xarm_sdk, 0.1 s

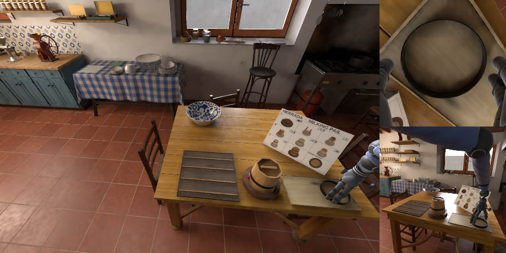R 854 -631 839, 0 1 -100, -86 51 0, 152, tips 0 -89 177, 15 87 178, -15 88 178. Base. Camera 138 20 1730, 70 27 -66, 35 -94 -1
arm.set_servo_cartesian([854.0, -631.5, 838.9, 179.7, 0.3, -120.4])
arm.set_gripper_position(850)
arm.move_thumb(0.0, -89.0, 176.9)
arm.move_index(15.2, 87.5, 178.2)
arm.move_middle(-15.2, 87.6, 178.4)
base.move(0.0, 0.0, 0.0)

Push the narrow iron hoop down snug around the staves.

arm.set_servo_cartesian([852.8, -631.2, 825.9, 180.0, 0.4, -120.4])
arm.move_thumb(0.0, -88.8, 176.7)
arm.move_index(15.2, 88.3, 177.9)
arm.move_middle(-15.2, 88.4, 178.1)
base.move(0.0, 0.1, 0.0)
